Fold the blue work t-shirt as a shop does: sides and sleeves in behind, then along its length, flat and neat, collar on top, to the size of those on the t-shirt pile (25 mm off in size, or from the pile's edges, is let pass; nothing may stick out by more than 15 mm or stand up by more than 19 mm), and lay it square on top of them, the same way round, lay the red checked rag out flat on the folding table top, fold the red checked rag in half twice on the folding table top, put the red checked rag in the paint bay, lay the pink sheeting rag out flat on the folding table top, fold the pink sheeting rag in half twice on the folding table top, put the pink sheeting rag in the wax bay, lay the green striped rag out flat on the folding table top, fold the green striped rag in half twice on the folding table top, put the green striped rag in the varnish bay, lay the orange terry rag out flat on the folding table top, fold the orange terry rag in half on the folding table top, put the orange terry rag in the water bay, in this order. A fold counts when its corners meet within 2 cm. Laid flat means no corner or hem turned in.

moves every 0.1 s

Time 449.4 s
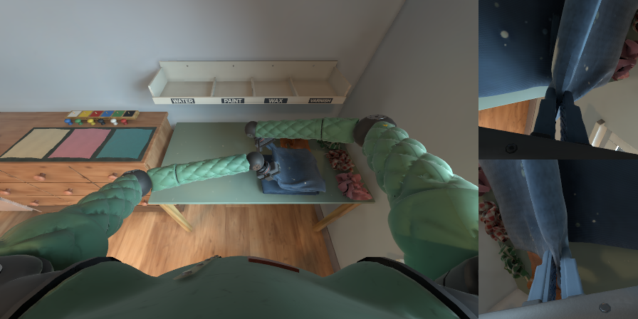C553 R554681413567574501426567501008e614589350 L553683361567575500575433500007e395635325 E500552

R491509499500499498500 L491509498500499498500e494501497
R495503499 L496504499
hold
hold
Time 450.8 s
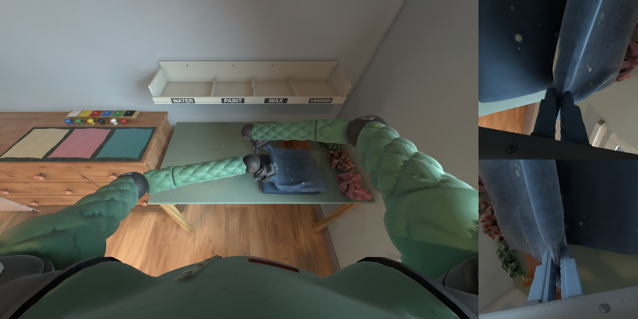C553 R551684413569573501427569501008e610589351 L550685361568574500574432501007e393635324 E500552

R498500499 L498500499
R496501499500501499500 L496502498500501499500
R493504498500500498500 L494504498500501498500
R491506498500500498500 L492505499500500498500
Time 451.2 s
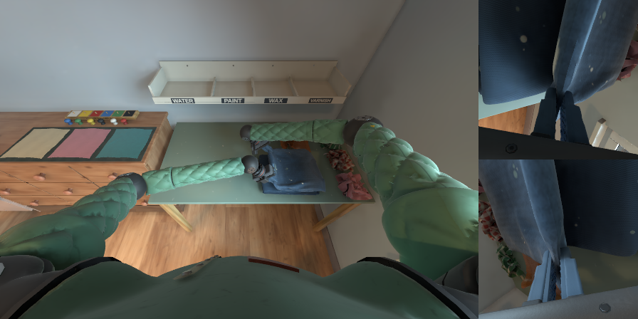C553 R549686413570572501428570501008e608590352 L549687361569573500573431500007e391635323 E500552

R491506498500500498500 L491506498500499498500
R492505498500500498500 L492506498500500498500
R492506498500500498500 L493506498500500498500
R493507499500500498500 L492507498500500498500
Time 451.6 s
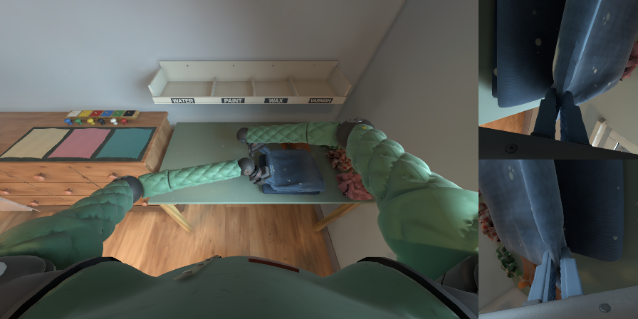C553 R546689412572570501430572501008e603593353 L546691360571571500571429501007e389637320 E500552

R493507499500500498500 L492507498501500498500
R493507498500500498500 L492507499500500498500
R493507498500500498500 L493508498500500498500
R493507498500499498500 L493508497500500498500
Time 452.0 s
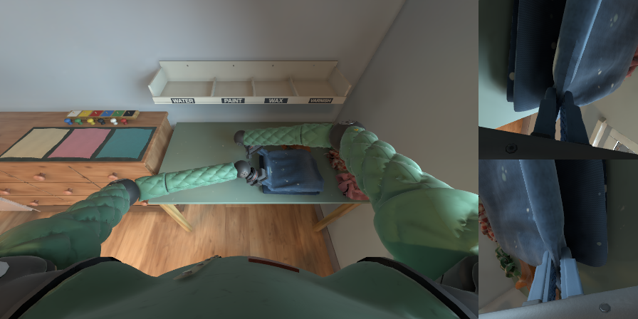C553 R543693412574568500432574501008e598596353 L542694360573568500568427500007e386638317 E500552

R494505498501499498500 L495506498500500498500
R497503498 L497503499
R499501499 L498501499
hold
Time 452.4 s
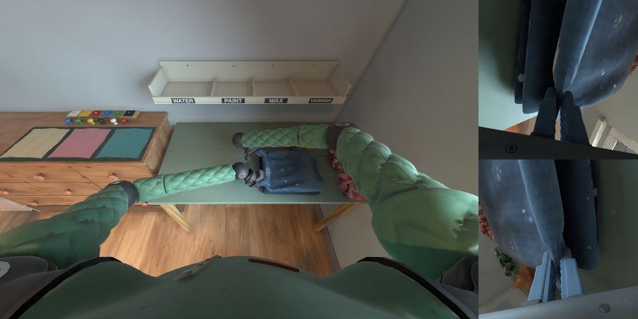C553 R541695412575567501433575501008e596598353 L541696360574567500567426501007e384638316 E500552

hold
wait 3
R498499498500500499500 L498499498500500499500
R496499497500500498500 L495499498500500498500
R494500497500500497500 L494500498500500498500
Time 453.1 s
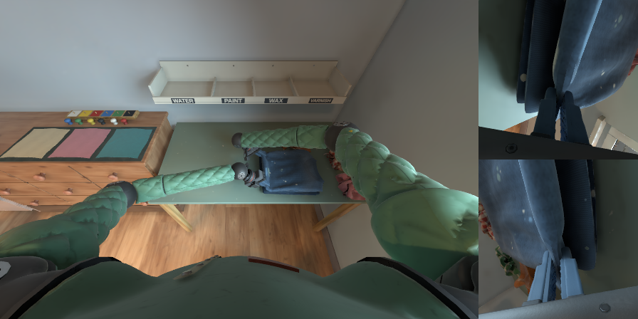C553 R540695412575566501434575501008e594598354 L540696360575566500566425500007e383638315 E500552

R494500497 L494500497500500498500
R496499498
R499498499500500499500
hold
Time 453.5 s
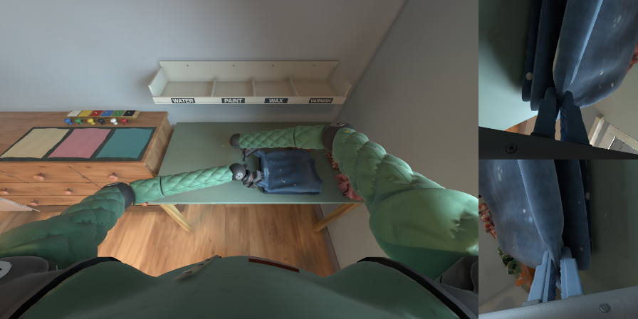C553 R539695411577564501436577501008e592599354 L539697360576565500565424500007e382638314 E500552

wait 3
R501499499
L501499498
hold
R501498498
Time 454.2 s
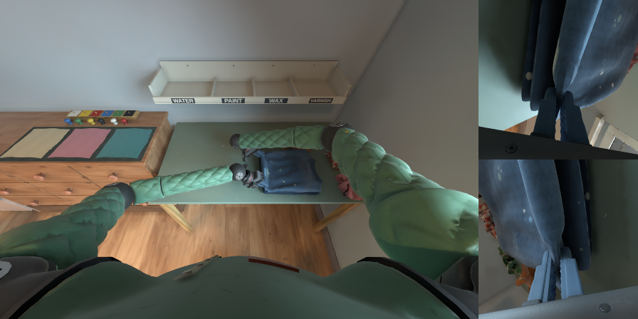C553 R539696411577564501436577501008e592599354 L539697359576565500565424500007e382638314 E500552

hold
hold
R500499499500500500517 L500499499500500500517
hold
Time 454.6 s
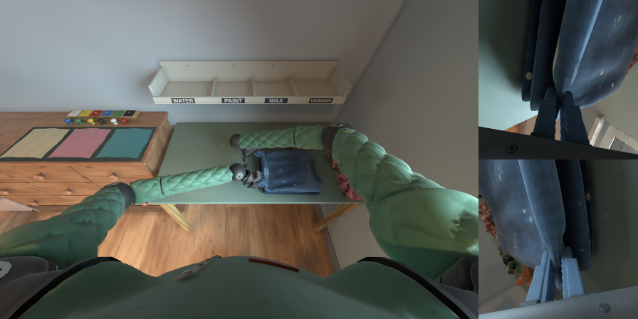C553 R539696411577564501436577501020e592599354 L539697360576565500565424501007e382638314 E500552

hold
hold
hold
L502500499
hold
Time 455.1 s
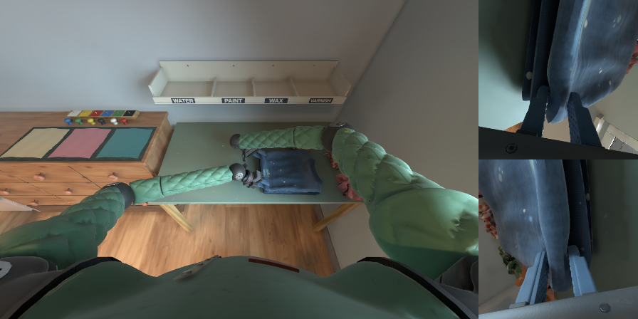C553 R539696411577564501436577501025e592599354 L539697360576565500565424501024e382638314 E500552

hold
hold
R501498499500500500497
R501498499500500500496
R501499499500500500490
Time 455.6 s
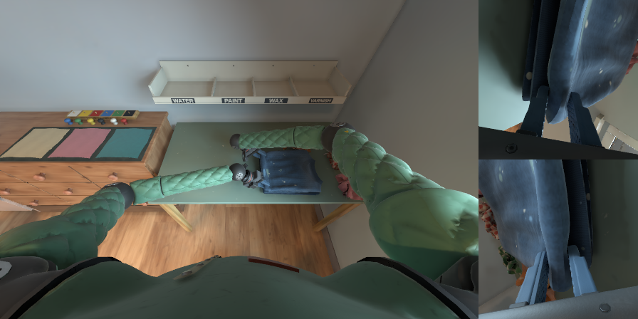C553 R539696411577564501436577501024e592599354 L539697360576565500565424501024e382638314 E500552

hold
R500498499500500500509
R500498499
hold
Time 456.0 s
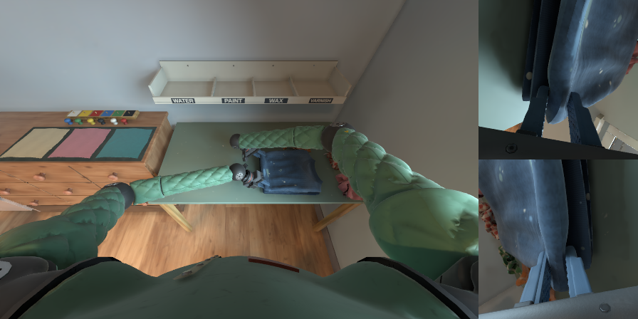C553 R539696411577564501436577501024e592599354 L539697360576565500565424501024e382638314 E500552

hold
hold
hold
hold
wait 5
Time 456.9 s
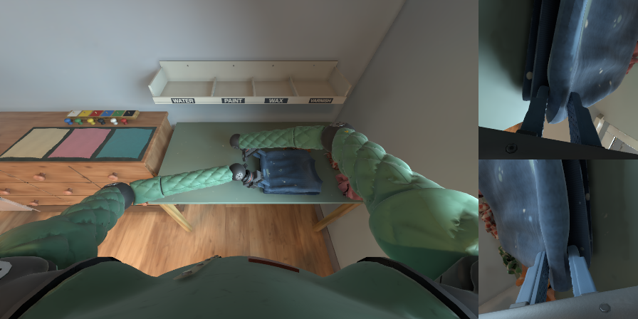C553 R539696411577564501436577501024e592599354 L539697360576565500565424501024e382638314 E500552

hold
hold
hold
hold
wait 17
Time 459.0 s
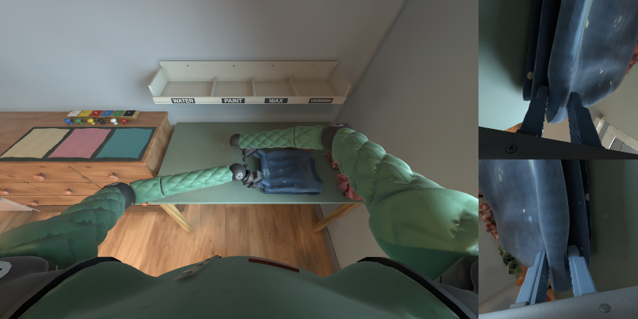C553 R539696411577564501436577501024e592599354 L539697360576565500565424501024e382638314 E500552

hold
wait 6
R499499499500500501504 L499499498
R496499499500500501503 L496499498500500500505
R493498499 L492498499
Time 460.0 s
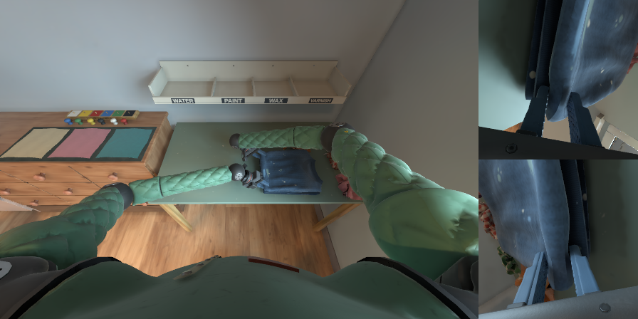C553 R538696411577564501436577501028e591599354 L537697359576565500565424501024e381638313 E500552

R489499499 L490498499
R488498500 L489498498e493494502
R486498499500500500503 L488498498
R486497499 L487497499
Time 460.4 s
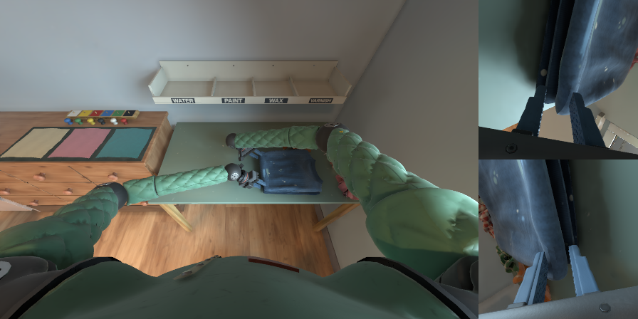C553 R532695411577564501436577501027e587600355 L532696359576565500565424501029e377636313 E500552

R486497499500500500504 L485497499500500501500
R485494499500500502500e483499503 L484494499500500502505
R483490498500500503500e484492506 L484490499500500503503
R483486499500500504500e486490507 L483486499500500504500
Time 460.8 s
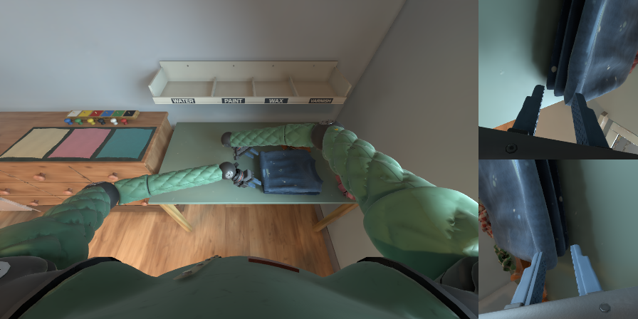C553 R525693411575566501434575500031e583598356 L525694359574567500567426501034e371633311 E500552

R483484499500500504503e488487507 L484484499500500504500
R485480498500500505500e491480509 L485481499501500505500
R486477498500500506500e492476510 L486479498500500506503
R487474499500501506500e496481507 L487474498500501506500
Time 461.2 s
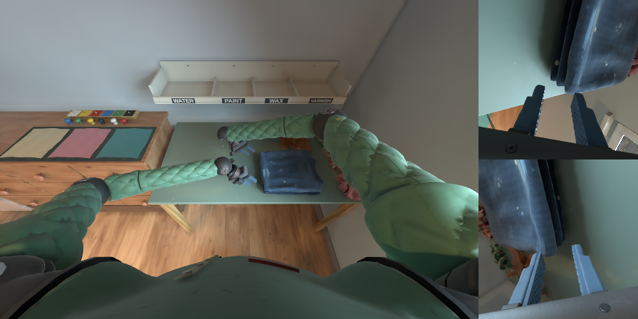C553 R518684411570572501428570501034e582589360 L518685359569573500573431501035e366627312 E500552

R487470500500501506500e498486505 L487471499500501506503
R490474499500500505500e499490504 L490475498500500505500
R493479499500500504505e496487505 L493479499500500504500
R497488499e493491504 L497489499
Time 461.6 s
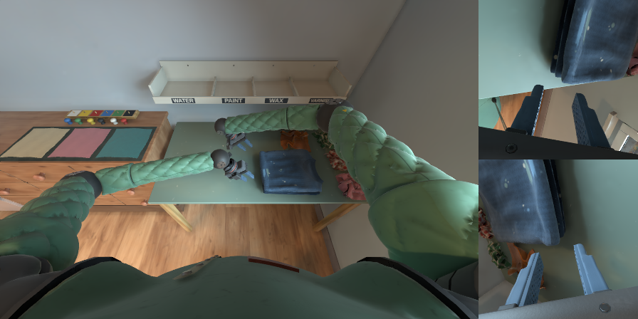C553 R514674411565576501424565501039e584581362 L514675359564577500577436500036e361620315 E500552

R500494500500500500497 L500495500
hold
hold
hold
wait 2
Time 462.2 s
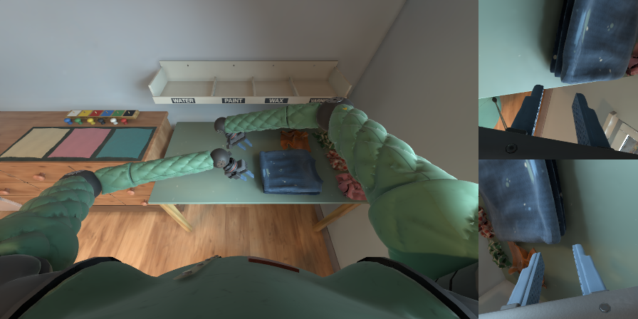C553 R514674411565576501424565501036e583579363 L514675359564577500577436500036e361620315 E500552

hold
R507495501502500503500
R514491504505500506500
R523487507507500509500
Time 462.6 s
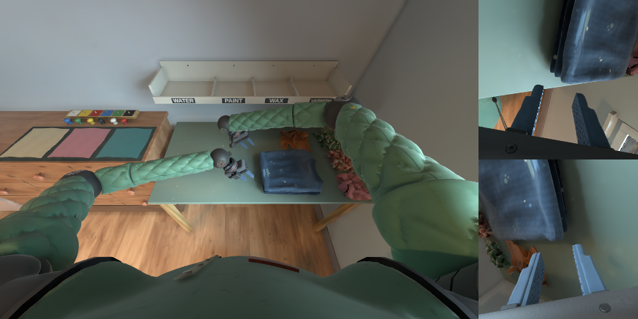C553 R518672413560580505420560504036e589578362 L514675359564577500577436500036e362620315 E500552

R529485508509499511500
R533484509510500512500
R533484509510500512500
R533485508509499512500
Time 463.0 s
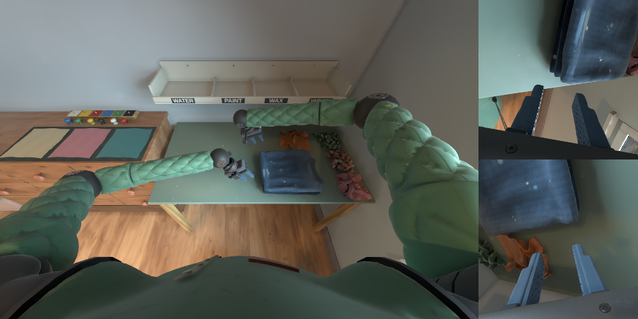C553 R531666417545587517411544511036e610573357 L513675359564577500577436500036e361620315 E500552

R534487508509499512500
R535489506509500512500e545495478
R535491504507500511500e541494478
R537491504505500511500
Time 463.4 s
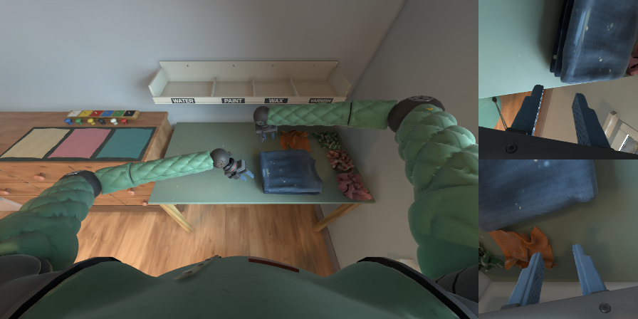C553 R546662420530591528405527514036e631569347 L513675359564577500577436500036e361620315 E500552

R538492503503501510500
R540492504502501510500
R539492503502500509500
R540492503502500509500
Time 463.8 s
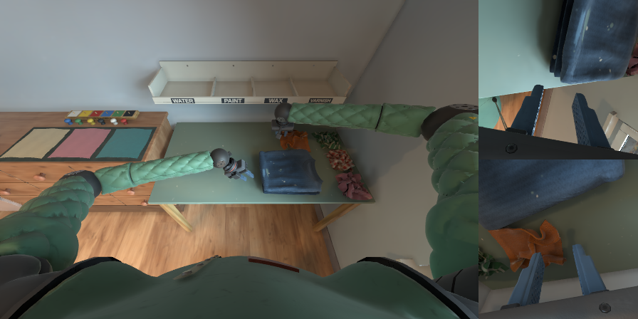C553 R564659422516594531402512516036e648568334 L513675359564577500577436500036e360620315 E500552

R541493502502501510500
R541494502503501510500
R539496501502501509500e523499475
R532497501502500507500e516498482
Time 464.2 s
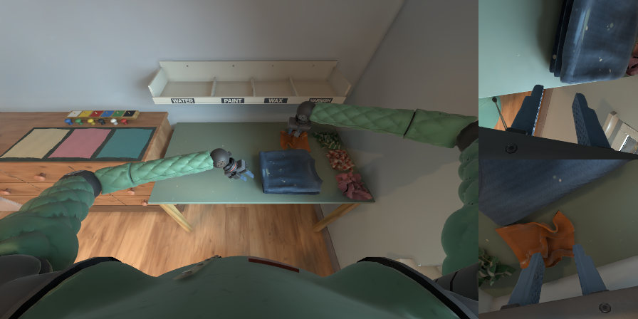C553 R581657423503594534402497518036e662567320 L513675360564577500577436500036e360620316 E500552

R523496501502500505500
R511497500
hold
R498498499500500500500
